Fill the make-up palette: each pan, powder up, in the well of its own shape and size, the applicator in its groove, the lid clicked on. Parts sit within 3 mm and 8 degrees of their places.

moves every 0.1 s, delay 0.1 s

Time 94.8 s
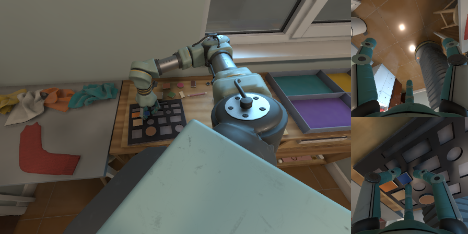C555 R469645351497600499562501421037t500471647i515509647m469511645e539572365 L345569189500600500487500599142t500582647i571459647m429459647e391532141 E447555

R502485506500496499500
R507482515500491499500i507503503m509503502
R515483530501483499500t500501499m509503502
R521486543501476500500
R528490557501472500500i505502502
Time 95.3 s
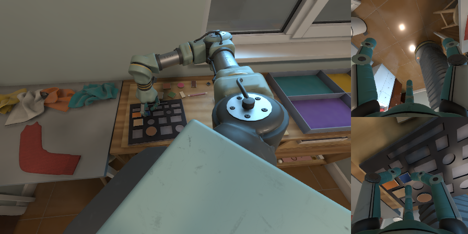C555 R471640355498600499568501427033t500470647i511508645m473514646e541569365 L345569189501600500487500599142t500582647i571459647m429459647e392532141 E447555

R532493567500470500500
R535497573500469499500
R535499575501468499500i501500500
R534502571501468499500
R531504565502468500500
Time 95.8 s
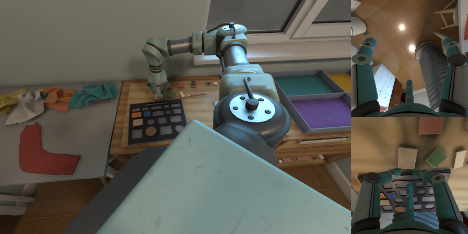C555 R484638384499600499593500464034t500471646i516509647m476515647e551563364 L345569189500600500487500599142t500582647i571459647m429459647e391532141 E447555

R526506554502469500500
R521507544502471500500
R515507530501477500500
R510506518501483500500
R505504509501490500500
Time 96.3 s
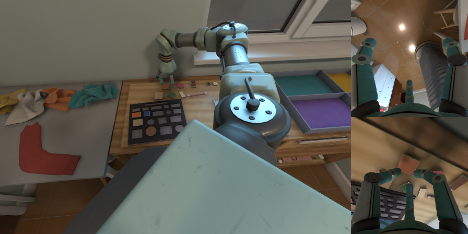C555 R493641403500600500600500502035t500471646i516509647m476515647e549564364 L345569189500600500487500599142t500582647i571459647m429459647e391532141 E447555

hold
hold
hold
R501499499
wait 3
R501498498
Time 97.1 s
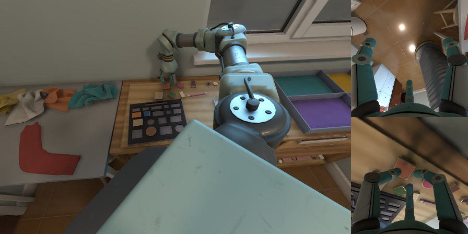C555 R494642405500600501600500508035t500471646i516509647m476515647e549564364 L345569189500600500487500599142t500582647i571459647m429459647e391532141 E447555

hold
hold
hold
Rt500486500i508505500
Rt500476500
Rt500477500
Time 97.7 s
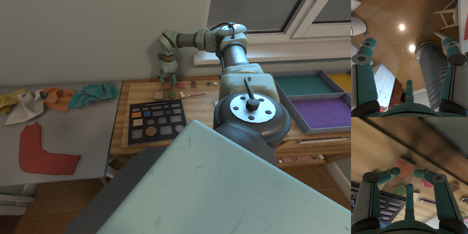C555 R494642405500600501600500508046t500460647i521512647m476515647e549564364 L345569189500600500487500599142t500582647i571459647m429459647e391532141 E447555

hold
hold
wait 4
R501502499
R501506499499500500500
R501510499
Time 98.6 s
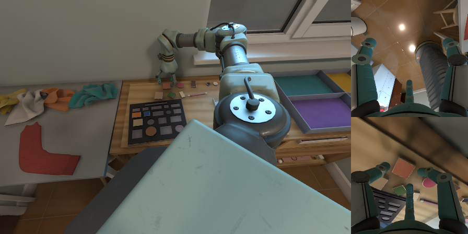C555 R494643405500600501600500508058t500446646i524514647m476515647e549564364 L345569189500600500487500599142t500582647i571459647m429459647e391532141 E447555

R501511499
R501511500
R501509500
R501506499
R501502499
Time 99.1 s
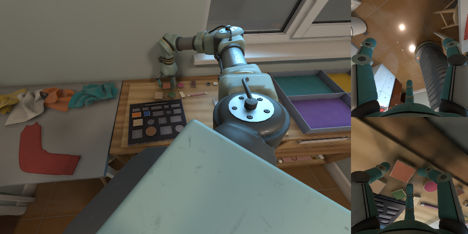C555 R494647405500600500600500508058t500446646i524514647m476515647e548566364 L345569189500600500487500599142t500582647i571459647m429459647e391532141 E447555

hold
hold
Rt500507500i491495500m509494500
Ri491494500
hold
Rt500503500i495497499
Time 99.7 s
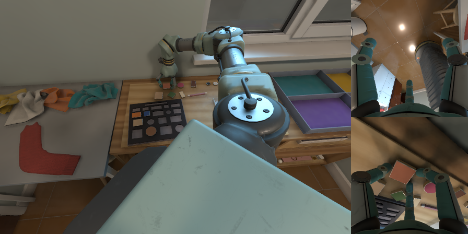C555 R494648405500600500600500508045t500451647i518511647m482511647e548567364 L345569189500600500487500599142t500582647i571459647m429459647e391532141 E447555

Rt500505500i494496499m505496499
Rt500507500i493495498m506495498
Rt500509500i493494498m507493498
Rt500511500i494493497m506493497
Rt500512499i498493497m503493497
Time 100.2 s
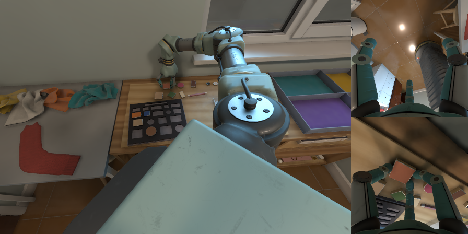C555 R494648405500600500600500508037t500451647i512509647m487509647e548566364 L345569189500600500487500599142t500582647i571459647m429459647e391532141 E447555

Rt500513498i502493497m500493496
hold
hold
hold
hold
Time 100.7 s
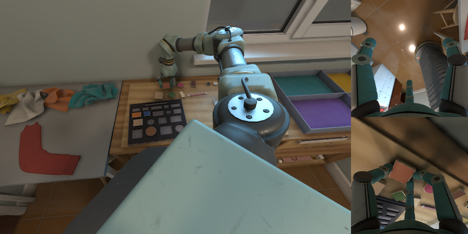C555 R494648405500600500600500508036t500452647i512509645m488509645e548566364 L345569189501600500487500599142t500582647i571459647m429459647e391532141 E447555

R500493498
R499487495
R496479486
R492475475
R486473460500499500500
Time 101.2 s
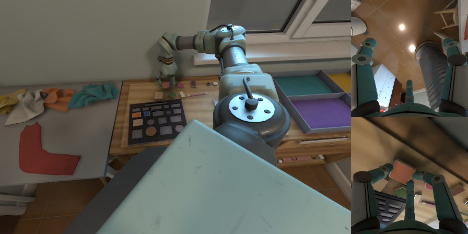C556 R493643401500600500600500508036t500452647i512509645m488509645e550564364 L345569189500600500487500599142t500582647i571459647m429459647e391532141 E447555

R480474446
R476478435500498500500e500489501
R473483428e493493502
R472488424
R472492423500499500500
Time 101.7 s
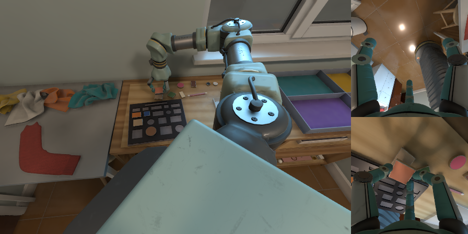C555 R483635377500600500600500510036t500452647i512509645m488509645e551561364 L345569189500600500487500599142t500582647i571459647m429459647e391532141 E447555

R472495423
R472498423500498500500
R472501423
R472504424
R474507428499499500500
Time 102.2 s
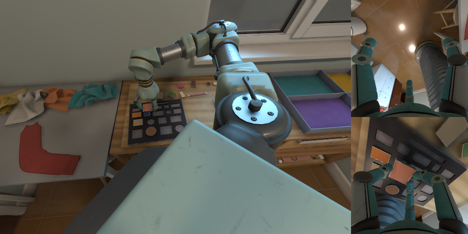C555 R471635346500600501599500512036t500452647i512509645m488509645e538564366 L345569189501600500487500599142t500582647i571459647m429459647e391532141 E447555

R476510434499499500500
R481514445
R486516457499499500500
R491515472
R496512484
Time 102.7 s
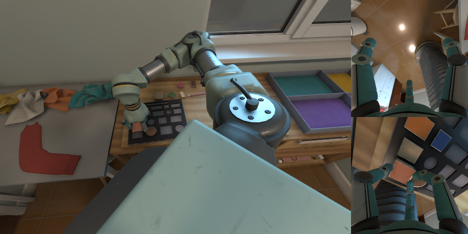C555 R463640325500600500599500513036t500452647i512509645m488509645e521571365 L345569189501600500487500599142t500582647i571459647m429459647e392532141 E447555

R499508493500499500500
hold
hold
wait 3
R501498501
R501498502
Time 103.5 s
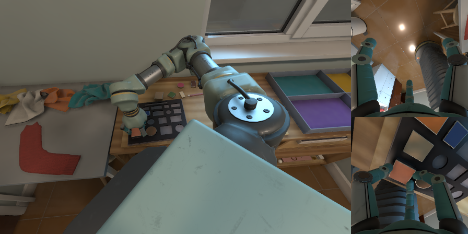C555 R463643323501600500599499514036t500452647i512509645m488509645e519573364 L345569189501600500487500599142t500582647i571459647m429459647e392532141 E447555

hold
R501499501
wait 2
R502500500500500502500
R502501500500500504500
R502503500
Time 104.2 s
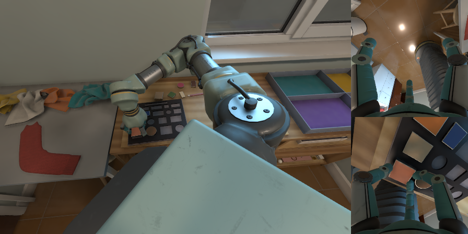C555 R463643324500600500599500514036t500452647i512509645m488509645e520573364 L345569189501600500487500599142t500582647i571459647m429459647e392532141 E447555

R501504500
R501504500
R501504500
R501504500
R501503500
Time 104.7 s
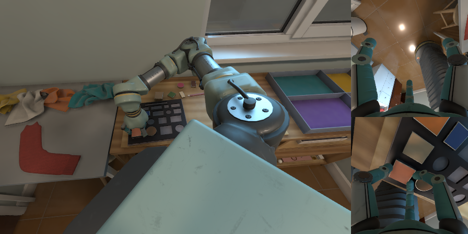C555 R463644324497600500599503514036t500452647i512509645m488509645e521574364 L345569189501600500487500599142t500582647i571459647m429459647e391532141 E447555

hold
R501501500
hold
hold
Rt500502500i504500503m496500503
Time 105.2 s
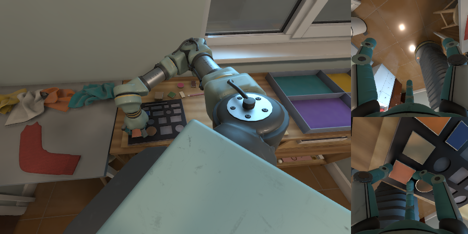C555 R463645324497600500599503514036t500452647i512509645m488509645e521575364 L345569189501600500487500599142t500582647i571459647m429459647e391532141 E447555

Rt500503499i506500504m494499504
Rt500492499i510504499m489505499
Rt500489499m491503498
Rt500486499i509504498m491504498
Rt500497500i508505498m492505498
Rt500504501i503503500m497503500
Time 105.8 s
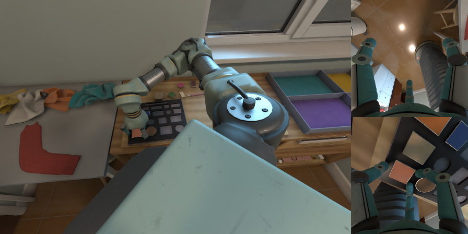C555 R462646324497600500599503514058t500439646i521513644m479513644e521575364 L345569189501600500487500599142t500582647i571459647m429459647e391532141 E447555

Rt500507501i501502501m499502501
Rt500506500i498499502m502499502
Ri497498502m503498503
Ri495496503m506495503
Ri493494502m507493502
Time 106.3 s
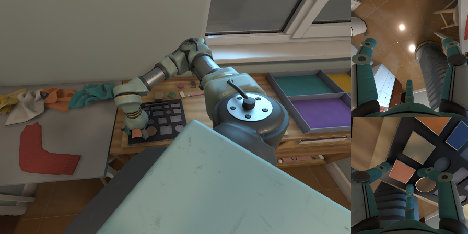C555 R463645324497600500599503514055t500447646i523514645m477514645e521575364 L345569189501600500487500599142t500582647i571459647m429459647e391532141 E447555

Ri493494501m507493501
Ri495495500
Ri500499499m500499499
Ri506503499m495503499
R501501500i508505498m492505498
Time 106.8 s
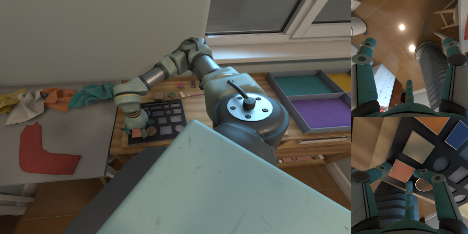C555 R463645324497600500599502514044t500447646i516509646m483509646e521574364 L345569189501600500487500599142t500582647i571459647m429459647e391532142 E447555

R501496500500500500500i508506498m492506498
R502490500
R502483500500500499500i500500502m500501502
R501479500i498498502m502499502
R501473500499500498500m503498502
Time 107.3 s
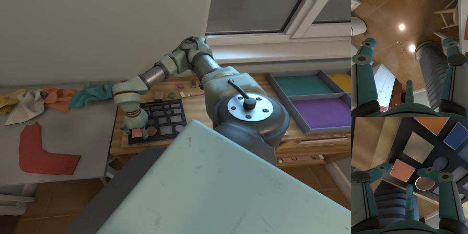C555 R463642324498600500599502514057t500447646i524514645m476515645e521572364 L345569189501600500487500599142t500582647i571459647m429459647e392532141 E447555

R501469500
R501470500
R501474500
R501483500
hold
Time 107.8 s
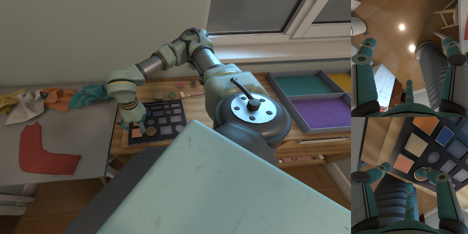C555 R463632324499600499599501514053t500447646i522512646m479513646e520566365 L345569189501600500487500599142t500582647i571459647m429459647e392532141 E447555

hold
hold
hold
B497497499
B488490495
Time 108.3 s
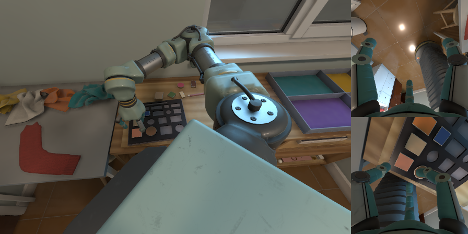C555 R463630324500600499599500514052t500447646i522512646m479513646e520566365 L345569189501600500488500599142t500582647i571459647m429459647e392532141 E447555

R503499500 B476479490
B466470486
B459463484
B457462483
B460465484
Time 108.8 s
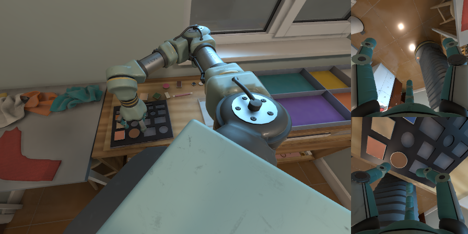C555 R471621329499600499599501512052t500447646i522512646m479513646e528557370 L351559196500600500489500599142t500582647i571459647m429459647e396523147 E447555

B469473487
B481483492
hold
hold
hold
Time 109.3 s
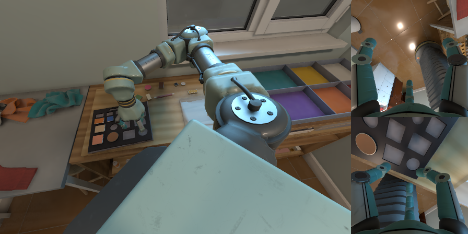C556 R456627325500600499599501514052t500447646i522512646m479513646e512563367 L339566190501600500487500599142t500582647i571459647m429459647e385529143 E447555

hold
hold
hold
hold
hold
